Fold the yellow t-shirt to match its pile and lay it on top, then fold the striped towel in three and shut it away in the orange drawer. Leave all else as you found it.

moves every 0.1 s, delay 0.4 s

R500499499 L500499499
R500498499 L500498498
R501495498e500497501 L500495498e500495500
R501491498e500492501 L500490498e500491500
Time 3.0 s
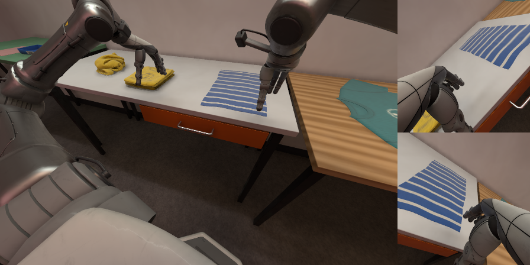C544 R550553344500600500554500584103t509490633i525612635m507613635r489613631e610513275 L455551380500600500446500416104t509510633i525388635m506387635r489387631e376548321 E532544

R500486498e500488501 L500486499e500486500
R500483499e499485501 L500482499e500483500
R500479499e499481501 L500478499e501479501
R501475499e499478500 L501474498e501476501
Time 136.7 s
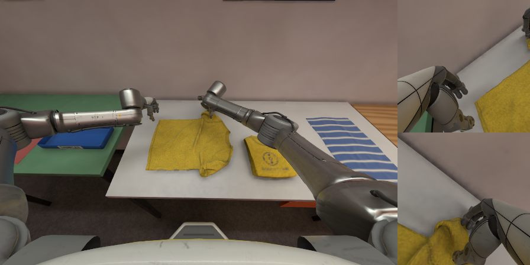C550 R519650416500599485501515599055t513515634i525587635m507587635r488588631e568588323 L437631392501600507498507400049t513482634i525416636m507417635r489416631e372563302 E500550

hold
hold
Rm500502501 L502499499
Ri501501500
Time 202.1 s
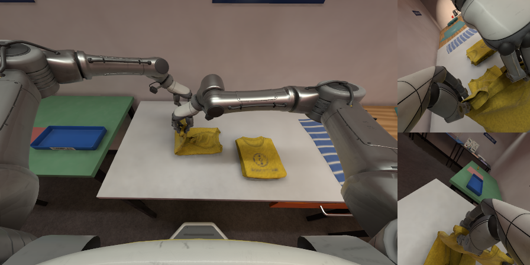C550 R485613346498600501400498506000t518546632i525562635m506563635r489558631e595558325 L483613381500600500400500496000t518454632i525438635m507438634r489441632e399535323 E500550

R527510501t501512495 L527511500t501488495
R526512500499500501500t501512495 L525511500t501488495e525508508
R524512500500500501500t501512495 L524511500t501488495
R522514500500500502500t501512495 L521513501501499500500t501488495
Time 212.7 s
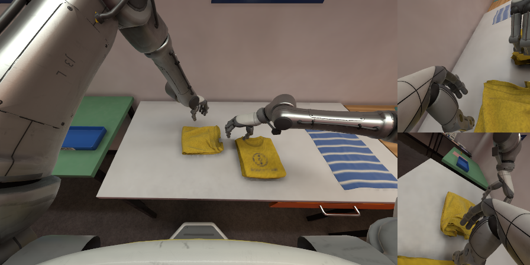C550 R546626349494600501405494531056t513515634i525587635m507587635r488587631e639553289 L499625383501600501431501427048t513481634i525417635m507417635r489417632e463501322 E500550

R500499500500501500500 L489500499
hold
L499499499
hold
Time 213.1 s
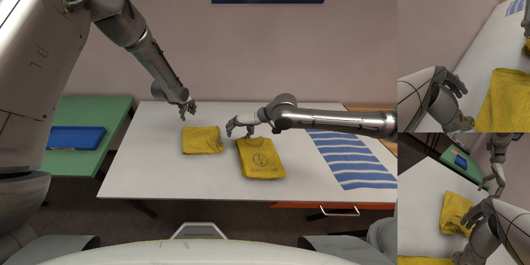C550 R547626350495600501406494534058t513514634i525588635m507588635r488589631e639553289 L485624383501600499440500420049t513482634i525417635m507416635r489416632e453499323 E500550

hold
hold
L499500498
L501503494498500499500
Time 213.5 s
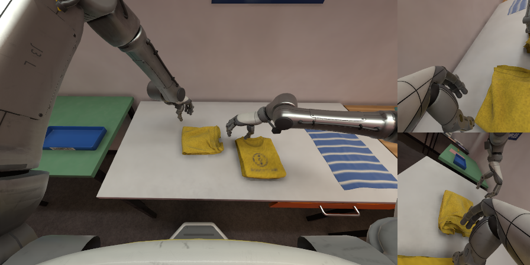C550 R547626350494600501406494535058t513514634i525588635m507588635r488589631e639553289 L482625383501600499440500420049t513482634i525417635m507416635r489416632e450499323 E500550

L503509486494501497500
L505515477490503495500
L506520469487505493500
L508521462485506492500
L508519457484507491500
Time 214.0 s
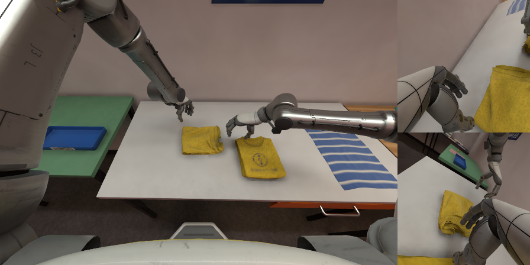C550 R547626350494600501406494535058t513514634i525588635m507588635r488589631e639553289 L483626381502600497440499420049t513482634i525417635m507416635r489416632e450499323 E500550

L507514455484508490500
L503509456484508490500e434540500
L498503460486506490500e424547493
L492498464489504490500e420552485
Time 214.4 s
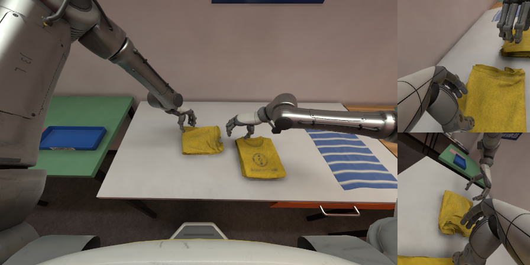C550 R547626350494600501406494535058t513514634i525588635m507588635r488589631e639553289 L486633370509598480435491424049t513482634i525417635m507416635r489416632e438506326 E500550

L484493471493501491500e419553475
L474489480497497494500e419552464
L463486489501493498500e422549454
L452484497505490501500e429542447
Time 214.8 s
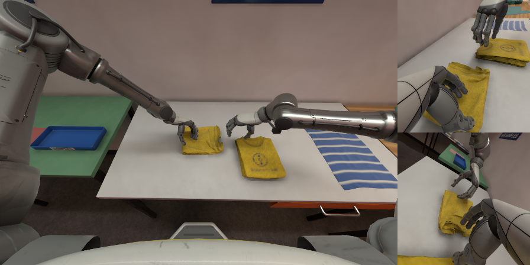C550 R547626350494600501406494535058t513514634i525588635m507588635r488589631e639553288 L488637349519588456425484435049t513482634i525417635m507416635r489416632e414520327 E500550

L442482503509487505500e438531442
Re499502502 L436481507511484508500e448519441
Re499501502 L433478508513482510500e457510441
L433473508514482512500e466501445
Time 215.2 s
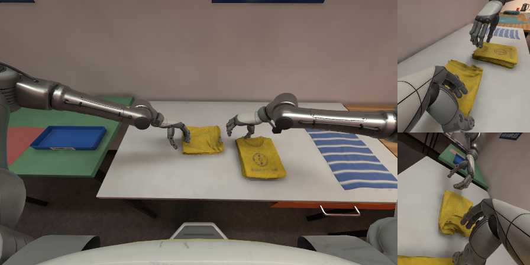C550 R547626350494600501406494535058t513514634i525588635m507588635r488589631e640553288 L477632343526586456428487432049t513482634i525417635m507416635r489416632e383538313 E500550

L436472506515483513500e472495449
L443472504515484512500e479492455
L451472502513486511500e484489462
L461474500511488509500e491491471
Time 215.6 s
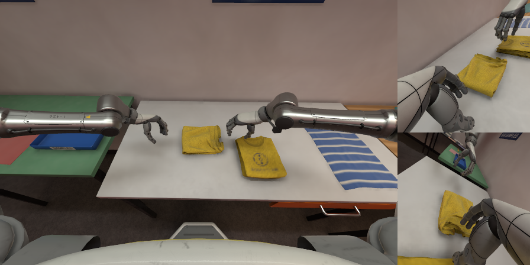C550 R547625350494600501406494535058t513514634i525588635m507588635r488589631e640553289 L450623347522595477447492416049t513482634i525417635m507416635r489416632e360546289 E500550

L471478500509491508500
L482485499507494505500
L491491499
L498497499501500501500
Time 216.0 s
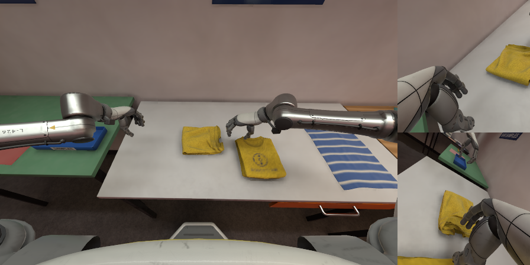C550 R547626350495600501406494535058t513514634i525588635m507588635r488589631e640553289 L427613350509600500467503406049t513482634i525417635m507416635r489416632e351544269 E500550

L500499499500500501500
hold
hold
hold
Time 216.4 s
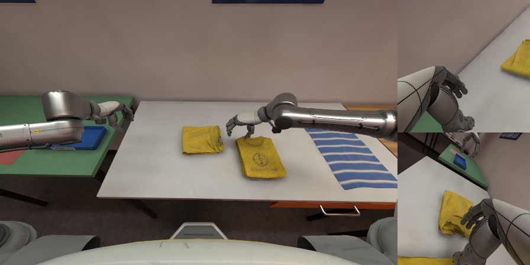C550 R547626350495600501406494535058t513514634i525588635m507588635r488589631e640553289 L420607351503600508474509404049t513482634i525417635m507416635r489416632e349539262 E500550

L501499499
L502499499
hold
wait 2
R495499500500499499500
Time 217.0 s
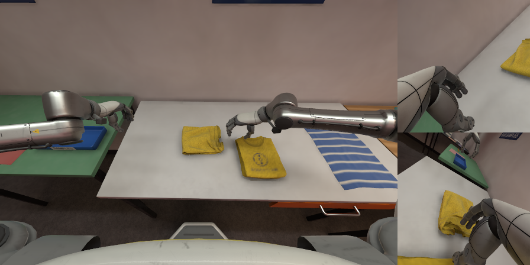C550 R547626350495600501406494535058t513514634i525588635m507588635r488589631e640553289 L420607351502600508474509404049t513482634i525417635m507416635r489416632e349539262 E500550

R489499503500498499500
R481499506500497499500
R476500507500495498500
R471500508500494498500
R467499510500494498500
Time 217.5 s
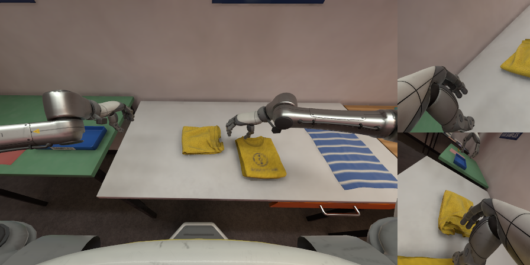C550 R547626351495600501406495534058t513514634i525588635m507588635r488589631e639553290 L420607351502600508474509404049t513482634i525417635m507416635r489416632e349540262 E500550

R465500510500494497500
R465500510500494497500
R467500509500494497500
R467499507500493498500
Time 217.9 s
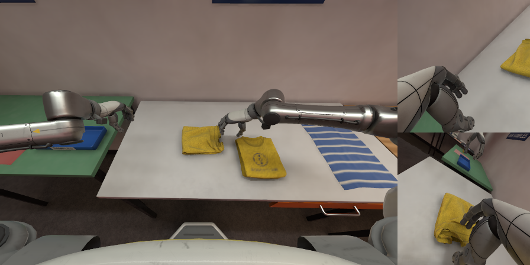C550 R537626354497600501404497528058t513514634i525588635m507588635r488589631e633556298 L420607351502600508474509404049t513482634i525417635m507416635r489416632e349540262 E500550

R467500506500493498500
R467501506500494498500
R466501506501494498500
R465502505501494497500e464501520
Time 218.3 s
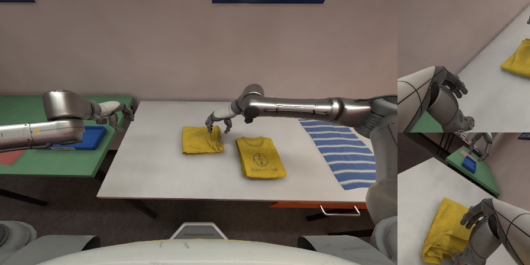C550 R523626358502600499402502519058t513514634i525588635m507588635r488589631e621558310 L420607351502600508474509404049t513482634i525417635m507416635r489416632e349540262 E500550

R464505505500495497500e460501520
R462508504500495497500
R462512504501495497500
R465514503501495497500
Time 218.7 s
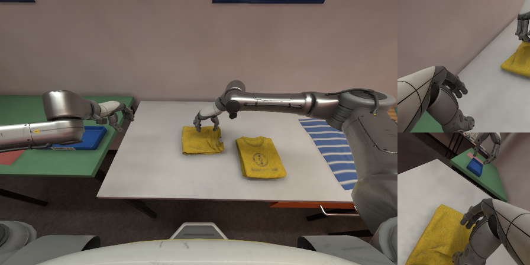C550 R509627361505600499401505510058t513514634i525588635m507588635r488589631e607560319 L420607351502600508474509404049t513482634i525417635m507416635r489416632e349540262 E500550

R471516502501495497500
R477518501501495498500
R486520500501497499500
R493520499
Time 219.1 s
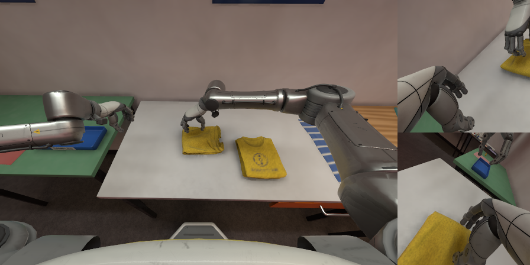C550 R493631364510599500401510502058t513514634i525588635m507588635r488589631e590562327 L420607351502600508474509404049t513482634i525417635m507416635r489416632e349540262 E500550

R498518499
R500514499
R501507499500499500500
hold
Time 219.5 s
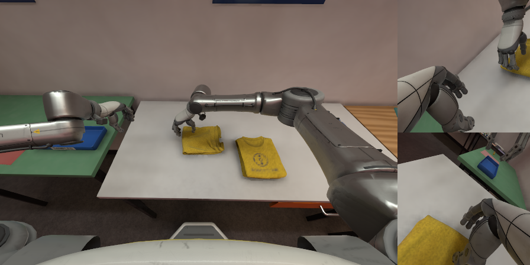C550 R483639365514599500401514496058t513514634i525588635m507588635r488589631e578566329 L420607351502600508474509404049t513482634i525417635m507416635r489416632e349540262 E500550

R501499499
hold
hold
hold
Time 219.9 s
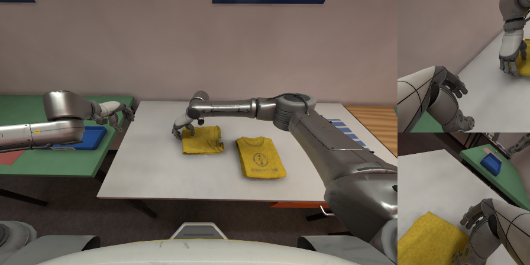C550 R482645365514599501401514495058t513514634i525588635m507588635r488589631e575570329 L420607351502600508474509404049t513482634i525417635m507416635r489416632e349540262 E500550

R502499499
R503499499
hold
hold
hold
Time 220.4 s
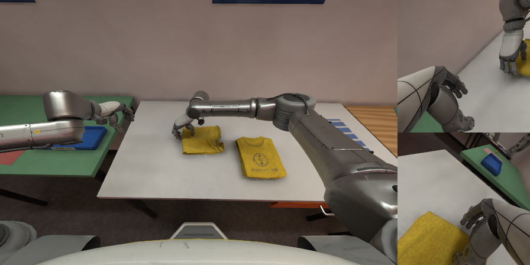C550 R482645365514599501401514495058t513514634i525588635m507588635r488589631e575570329 L420607351502600508474509404049t513482634i525417635m507416635r489416632e349540262 E500550

R500500499500500499500
R499501498
R497502498501501498500
R497503498501501496500
R498505498500501496500e487497503
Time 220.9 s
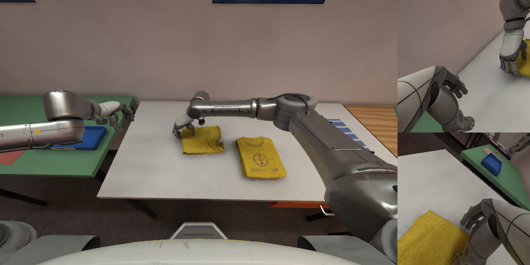C550 R483645365514599501401514495058t513514634i525588635m507588635r488589631e576570329 L420607351502600508474509404049t513482634i525417635m507416635r489416632e349540262 E500550

R499506498500500497500
R500506498
R501506499
R501506499
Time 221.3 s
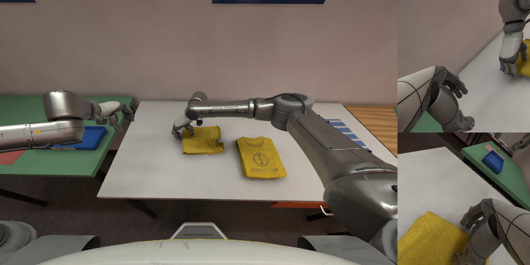C550 R482646365518598501402518496058t513514634i525588635m507588635r488589631e573570329 L420607351502600508474509404049t513482634i525417635m507416635r489416632e349540262 E500550

R501505499
R501504499
R501502499
R501501498
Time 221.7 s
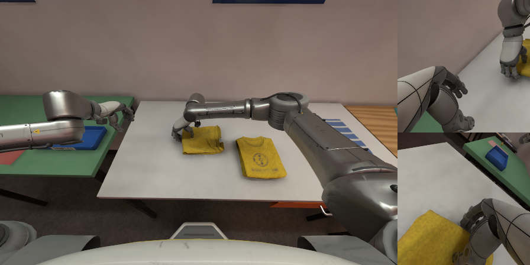C550 R481649364520598501402521496058t513513634i525588635m507588635r488589631e571570329 L420607351502600508474509404049t513482634i525417635m507416635r489416632e349540262 E500550

hold
hold
hold
hold
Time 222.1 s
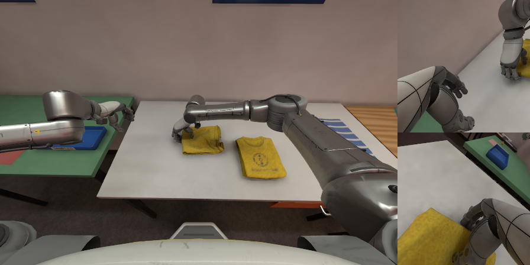C550 R481651365520598501402520496058t512513634i525588635m507588635r488589631e570571329 L420607351502600508474509404049t513482634i525417635m507416635r489416632e349540262 E500550

R503499499t500501500i500499500r500497500
R505500499t500508500i499496500m500498500r500494500
R505500499t500502500i500499500r500499500
R505500499t501503500i500496500m500495500r500498500
R505500500500500499500t501503500i500495500m500495500r500496500
R505500500m500495500
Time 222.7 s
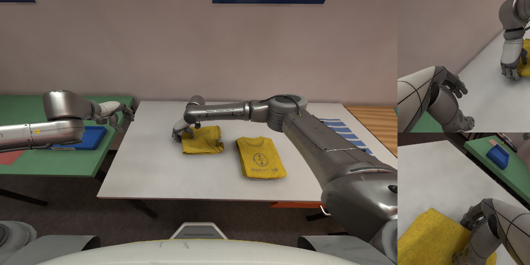C550 R482652364520598501402520496058t513514634i525588635m507588635r488588631e571572329 L420607351502600508474509404049t513482634i525417635m507416635r489416632e349540262 E500550

R505500499t501504500i500495500m500495500r500495500
R505500499t501504500i500496500m500495500r500495500
R504500499i500496500m500495500r500495500
R504500499t501503500i500496500m500495500r500495500
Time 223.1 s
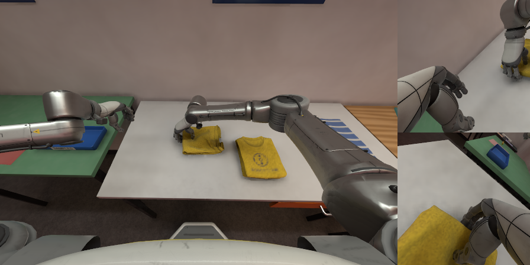C550 R483652365521598501402521495049t513518634i525584635m507584635r488584631e572572329 L420607351502600508474509404049t513482634i525417635m507416635r489416632e349540262 E500550

Rt501503500i500496500m500495500r500495500
R503499499t501503500i500496500m500495500r500495500
R503499499t501503500i500496500m500495500r500496500
R504499499t501504500i500496500m500495500r500496500
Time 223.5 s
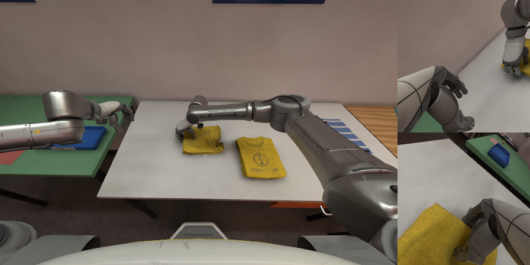C550 R485652365521598501402521495038t514523634i525578635m507578635r488578631e573572329 L420607351502600508474509404049t513482634i525417635m507416635r489416632e349540262 E500550

Ri500496500m500496500r500496500
R503499499t501505500i500496500m500496500r500495500
R503499499i500496500m500496500
R503499499t501505500i500496500m500496500r500496500
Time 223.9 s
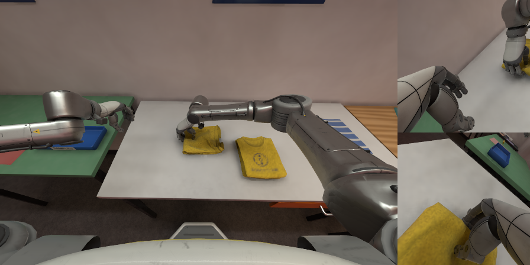C550 R486652365521598501402521495030t515526634i525573635m507572635r488572631e574572329 L420607351502600508474509404049t513482634i525417635m507416635r489416632e349540262 E500550

R503499499i500495500m500496500r500496500
Rt501504500i500495500m500496500r500495500
Rt501504500i500495500m500494500r500495500
Rt501505500i500495500m500494500r500495500
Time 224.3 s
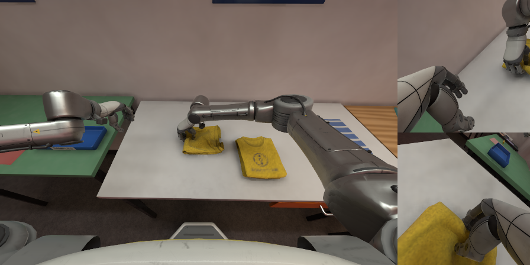C550 R487652365521598501402521495020t515531634i525569635m507567636r488567631e575571329 L420607351502600508474509404049t513482634i525417635m507416635r489416632e349540262 E500550

Rt501505500i500494500m500494500r500495500
Rt501506500i500494500m500494500r500495500
Rt501507499i500494499m500493499r500494500
Rt501508499i500493499m500493499r500494500
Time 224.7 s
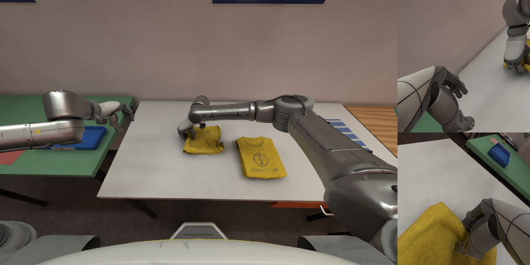C550 R487652365521598501402521495013t516534634i525564636m507562636r488562631e575571329 L420607351502600508474509404049t513482634i525417635m507416635r489416632e349540262 E500550

R502500499t501504499i500493499
Ri499494499m499497499r500497499
Rt502517495i497493497m499493497
Rt504529490i496489495m499491495
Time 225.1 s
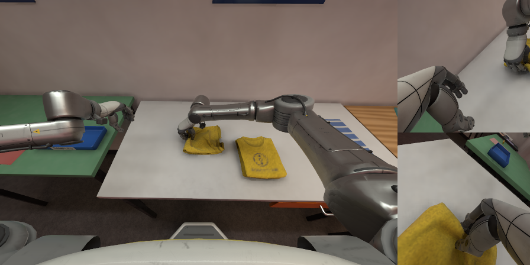C550 R487652365521598501402521495005t516536635i525558636m507556637r488556632e575571329 L420607351502600508474509404049t513482634i525417635m507416635r489416632e349540262 E500550

Rt505536486i496485493m499489494
Rt504534486
Rt504534486
Rt504533486
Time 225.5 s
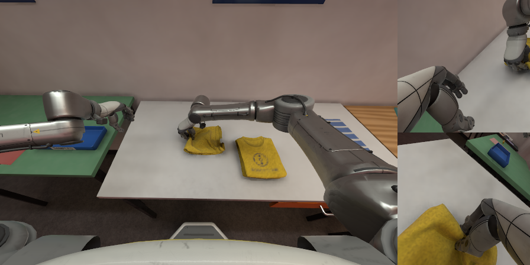C550 R487652365521598501402521495003t516534635i525554636m507554637r488552631e575571329 L420607351502600508474509404049t513482634i525417635m507416635r489416632e349540262 E500550

Rt504533486
Rt504533486
Rt504533486
Rt504533486
Rt504533486
Rt504533486
Rt504533486
Rt504533486
R502497499t504533486
R503493499500500501500t504533486
R505486499500500502500t504533486
R507481498500500503500t504533486
R509476498500500503500t504533486
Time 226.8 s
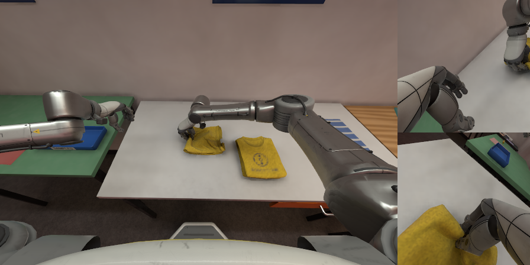C550 R487652365521598501402521496001t516537635i526554636m508555637r488552631e575571329 L420607351502600508474509404049t513482634i525417635m507416635r489416632e349540262 E500550

R510473499500500504500t504533486
R511471500500500504500t504533486e516485499
R512471499499500504500t504533486e515485499
R512471500499500503500t504533486e515485498
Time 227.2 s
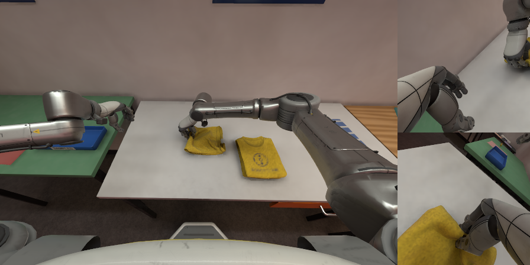C550 R489647365519598501402519495001t516538635i526554636m508555637r488552631e579569328 L420607351502600508474509404049t513482634i525417635m507416635r489416632e349540262 E500550

R512472500500500503500t504533486
R512471499500500503500t504533486
R513471499499500504500t504533486
R513471499499501504500t504533486
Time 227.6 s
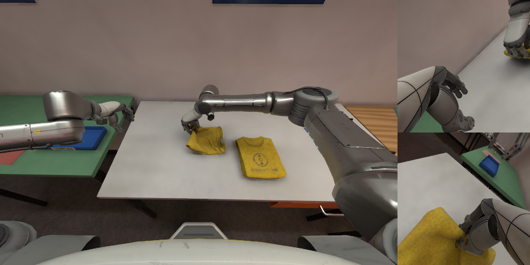C550 R493636365514599501401514496001t516538635i526554636m508555637r488552631e587564328 L420607351502600508474509404049t513482634i525417635m507416635r489416632e349540262 E500550

R513471499500503503500t504533486
R513469499500505502500t504533486
R513467499500507502500t504533486e515480495
R512466499500508503500t504533486
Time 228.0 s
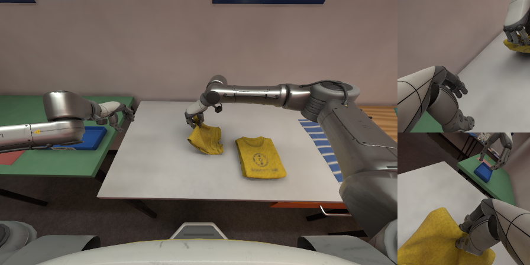C550 R497626365510600501401510496001t516538635i526554636m508555637r488552631e594558326 L420607351502600508474509404049t513482634i525417635m507416635r489416632e349540262 E500550

R512466499499508503500t504533486
R512470499499508503500t504533486
R512475499500508502500t504533486
R511481499500509502500t504533486
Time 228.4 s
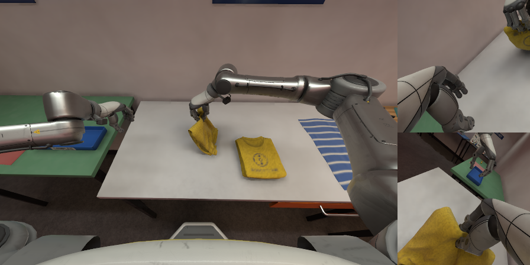C550 R502612365505600501400505502001t516538635i526554636m508555637r488552631e601551324 L420607351502600508474509404049t513482634i525417635m507416635r489416632e349540262 E500550

R510486499500511501500t504533486
R510491498500512501500t504533486
R509492498500513500500t504533486
R509493498500514500500t504533486
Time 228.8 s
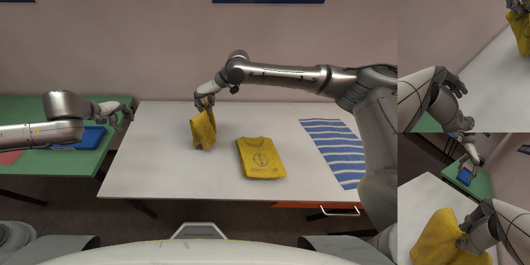C550 R507599365501600500401501514001t516538635i526554636m508555637r488552631e608545320 L420607351502600508474509404049t513482634i525417635m507416635r489416632e349539262 E500550

R508493497500514500500t504533486
R508494497500514500500t504533486
R508494497500514500500t504533486
R508495497500514500500t504533486
